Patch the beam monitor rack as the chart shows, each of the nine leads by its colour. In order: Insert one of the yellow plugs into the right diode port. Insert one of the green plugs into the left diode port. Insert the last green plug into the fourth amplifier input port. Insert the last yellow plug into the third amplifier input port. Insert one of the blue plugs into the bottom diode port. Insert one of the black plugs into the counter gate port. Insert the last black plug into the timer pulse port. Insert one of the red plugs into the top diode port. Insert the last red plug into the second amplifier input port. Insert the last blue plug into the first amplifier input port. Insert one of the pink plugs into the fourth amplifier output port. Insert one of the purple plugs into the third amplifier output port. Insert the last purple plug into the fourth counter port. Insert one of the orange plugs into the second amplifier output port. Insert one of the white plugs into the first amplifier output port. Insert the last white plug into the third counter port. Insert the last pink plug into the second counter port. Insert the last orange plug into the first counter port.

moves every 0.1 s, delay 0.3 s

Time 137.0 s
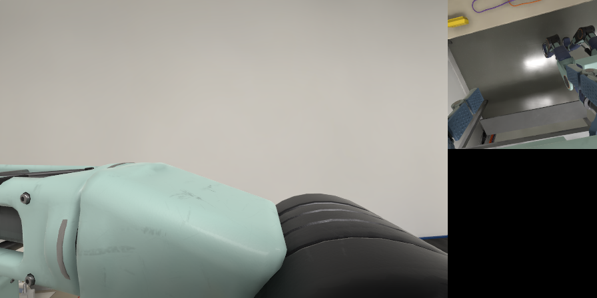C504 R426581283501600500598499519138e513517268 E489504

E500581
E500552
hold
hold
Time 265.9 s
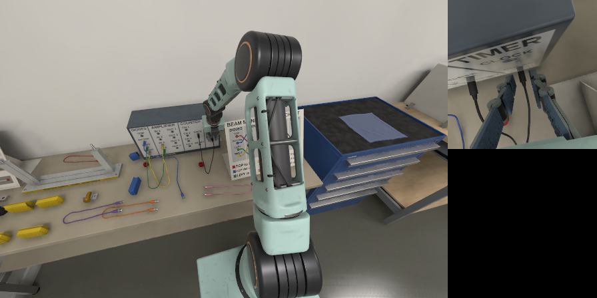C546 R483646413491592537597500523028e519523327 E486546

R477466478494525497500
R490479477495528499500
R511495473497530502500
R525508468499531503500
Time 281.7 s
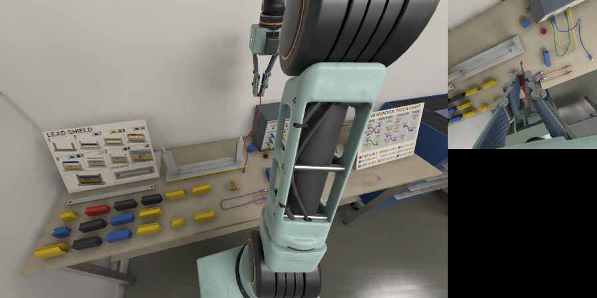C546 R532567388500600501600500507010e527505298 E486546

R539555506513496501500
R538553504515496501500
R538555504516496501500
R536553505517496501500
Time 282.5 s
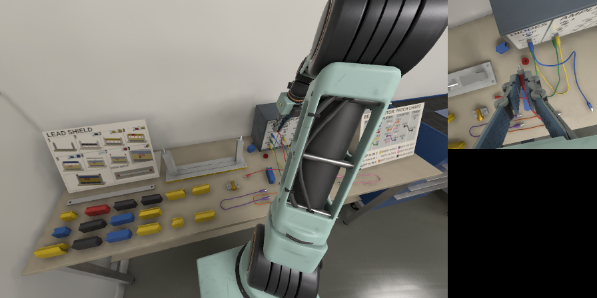C546 R562617396494596527598501521010e538508304 E486546

R497505514502500500500
hold
hold
hold
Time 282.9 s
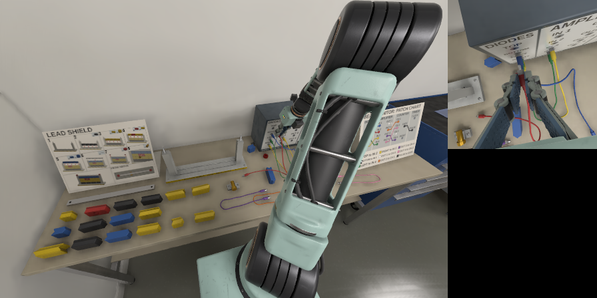C546 R567629404491593535597500524010e546514311 E486546

R499500506499500500500
R498499510
R497500512499501500500
R497499512
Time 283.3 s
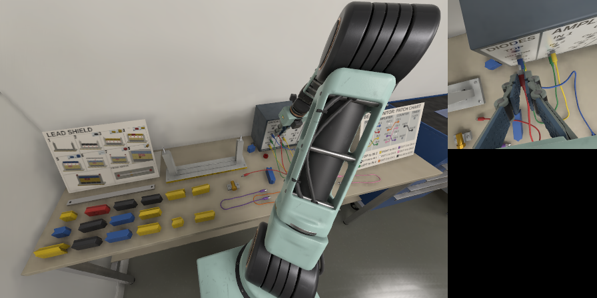C546 R567629406491593536597500523010e546514312 E486546

R498499510
R499500508
R499499509
R498499511
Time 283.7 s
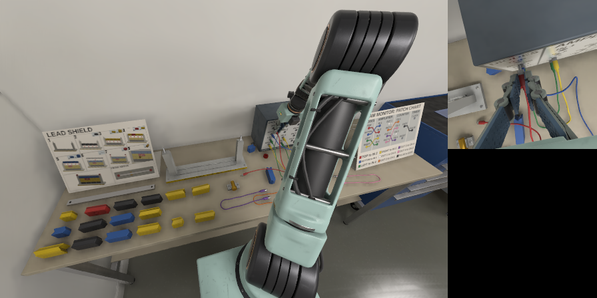C546 R566629410491593535597500523010e546516315 E486546

R498501512
R498502512
R498499512
R499496509
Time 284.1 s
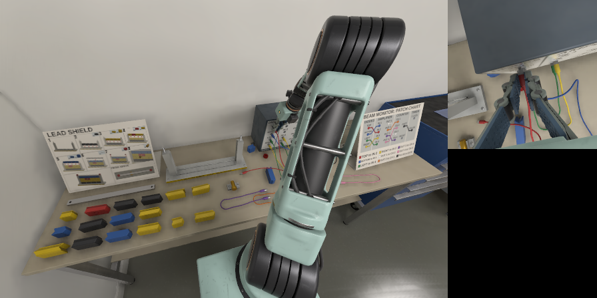C546 R565629413491594534597501523010e545518318 E486546

R499498510
R499499510
R499500508
R500499504
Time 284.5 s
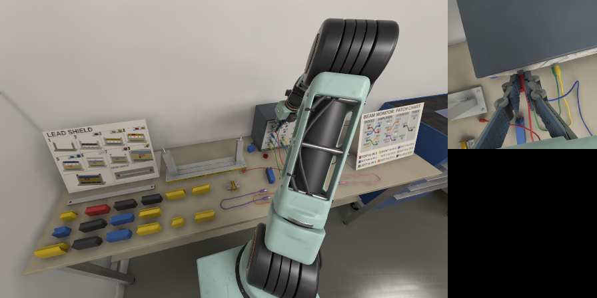C546 R565629414491594533597501523010e545519319 E486546

R500499501
R501499498
R501499498
R501499498
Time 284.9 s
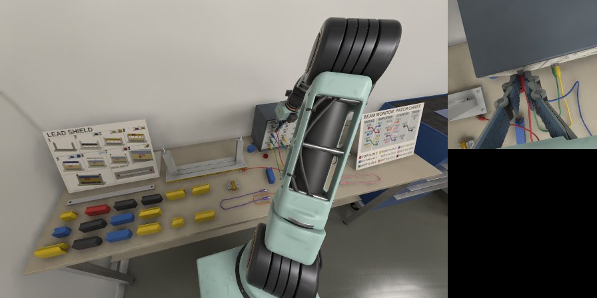C546 R565629413492593534597500523010e545518318 E486546

hold
hold
R501499498500500500514
hold
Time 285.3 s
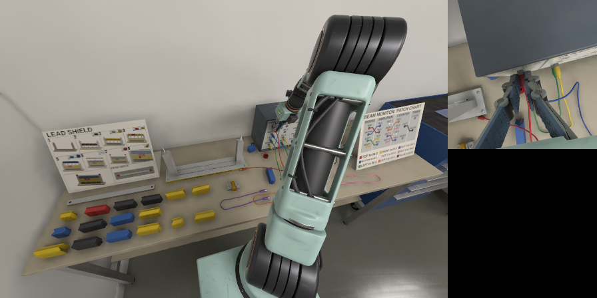C546 R565629413492593535597500523010e546517317 E486546

hold
hold
hold
hold
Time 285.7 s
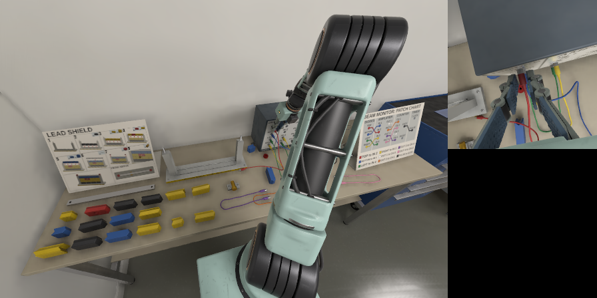C546 R565629413492593536597500522025e546517317 E486546

hold
hold
hold
hold
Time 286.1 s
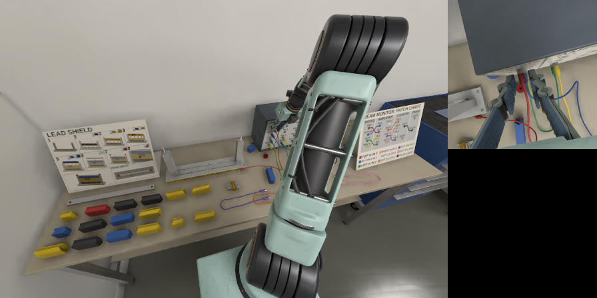C546 R565629413492593535597500523025e546517317 E486546

hold
hold
R501493496500500500497
R502485489
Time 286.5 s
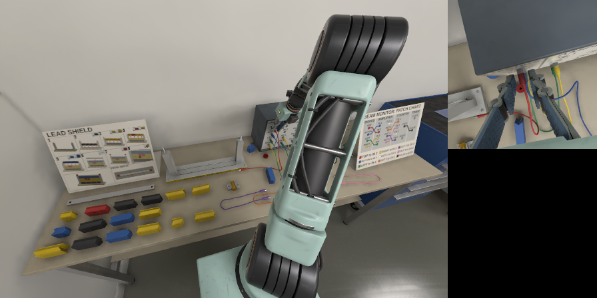C546 R565629413492593535597500523025e546517317 E486546

R502480476499498499500
R499482466499494499500
R486490466498484499500
R474502472497475499500
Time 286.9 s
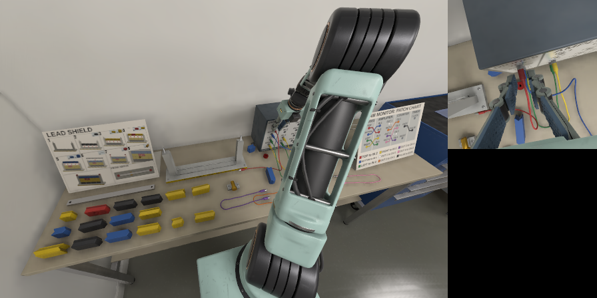C546 R566625409492593535597500523022e545515314 E486546

R474513481496470499500
R481520487496468498500
R488523491497467498500
R490523494498468498500
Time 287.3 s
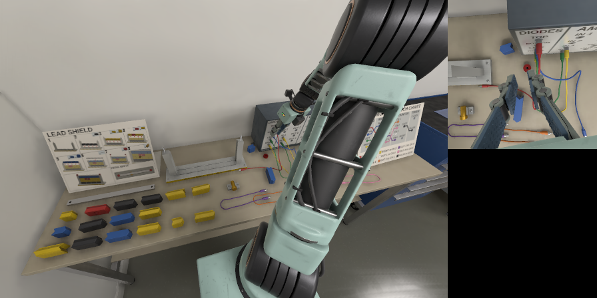C546 R558623395483594528585499553022e545510305 E486546

R490524494498469498500
R488525492498469497500
R486526491498469496500
R483527490499469496500
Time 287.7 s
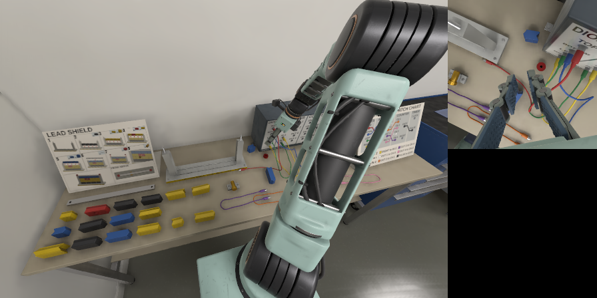C546 R554632392476596516555499583022e549514309 E486546

R482527489499470496500
R481528489500472496500
R486528492500479497500
R492525495500488499500
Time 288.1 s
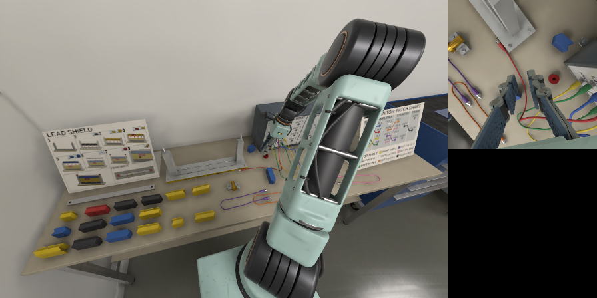C546 R547643388477597503511500599022e552519317 E486546

R498514498
R500504499500499500500
R500500500
hold
